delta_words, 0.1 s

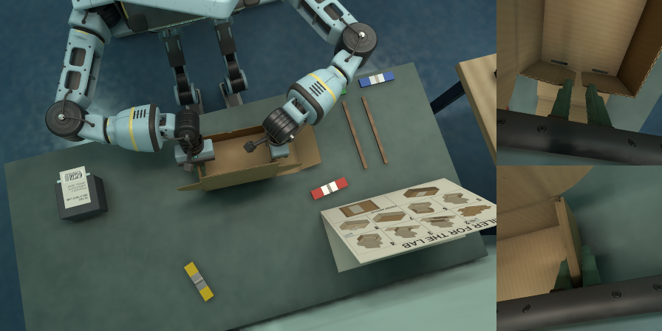R -140 1155 222, 9 89 -44, -98 0 -19, 9. L 86 1105 291, -1 100 -1, -20 0 98, 21. Base. Camera 1986, 1 98 21, 100 -1 0

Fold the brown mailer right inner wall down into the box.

R right 1 down 4 near 1 cw 1 close 1 L right 1 down 7 tipaway 0 open 1 B500500500
